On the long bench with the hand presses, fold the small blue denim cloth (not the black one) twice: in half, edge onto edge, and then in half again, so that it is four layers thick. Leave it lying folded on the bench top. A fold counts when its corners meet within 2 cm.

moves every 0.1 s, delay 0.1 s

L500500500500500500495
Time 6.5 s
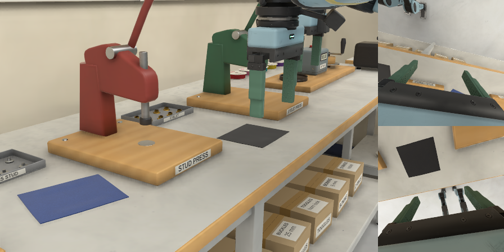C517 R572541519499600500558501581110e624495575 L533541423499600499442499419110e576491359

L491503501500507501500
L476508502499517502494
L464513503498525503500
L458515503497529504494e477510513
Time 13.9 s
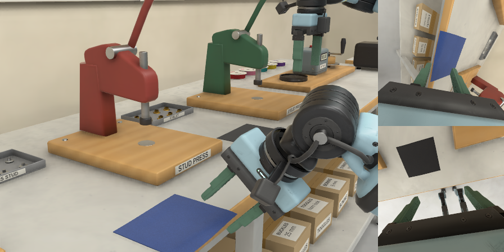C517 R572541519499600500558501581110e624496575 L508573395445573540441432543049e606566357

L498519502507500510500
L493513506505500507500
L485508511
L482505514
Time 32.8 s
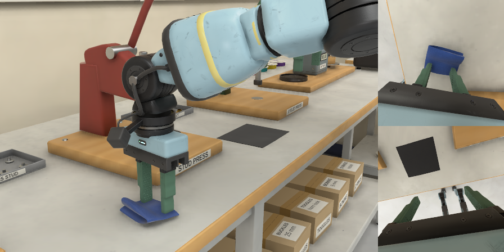C517 R572541519499600500558501581110e624496575 L484580417500600500432501573045e548501382

hold
L500501499
L500491500501500500505
L501478502
L505465505500500501510
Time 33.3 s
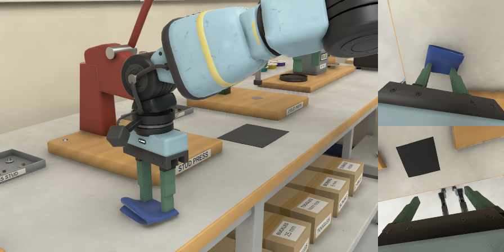C517 R572541519499600500558501581110e624496575 L484578417501600500432501573050e549500380

L510459510
L513458514
L510469511
L505486505
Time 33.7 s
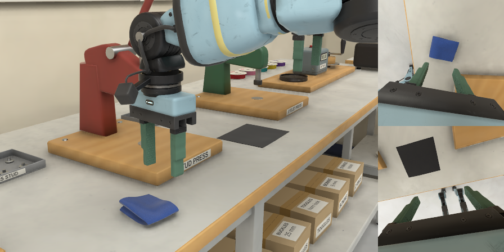C517 R572541519499600500558501581110e624496575 L489561421499600500432500573059e553495378

hold
hold
hold
hold
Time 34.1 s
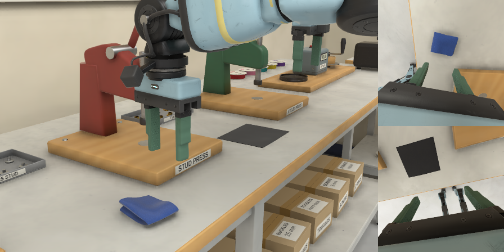C517 R572541519499600500558501581110e624496575 L489559422500600500431500573059e553495378

hold
hold
hold
hold
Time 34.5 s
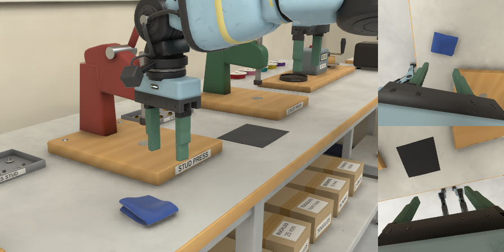C517 R572541519499600500558501581110e624496575 L489559422500600500431500573059e553495378

hold
hold
hold
hold
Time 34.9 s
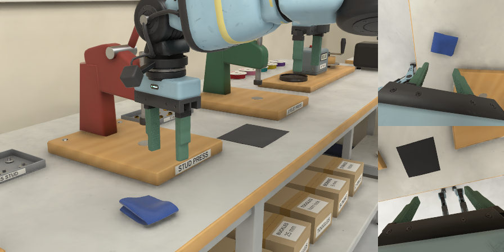C517 R572541519499600500558501581110e624496575 L489559422500600500431500573059e553495378

done
